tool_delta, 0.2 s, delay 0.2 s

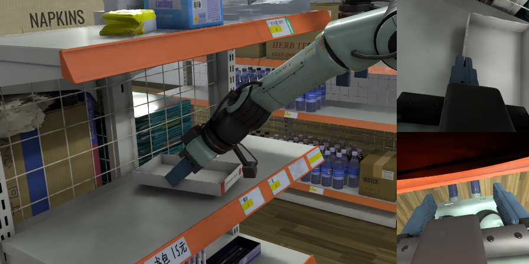R 325 196 1010, 0 100 0, 61 0 79, 94. L -64 357 873, -65 69 31, 43 0 90, 2. Camera 395, -1 29 96, 100 5 0

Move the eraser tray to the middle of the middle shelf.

R500500500 L492501511500500500524
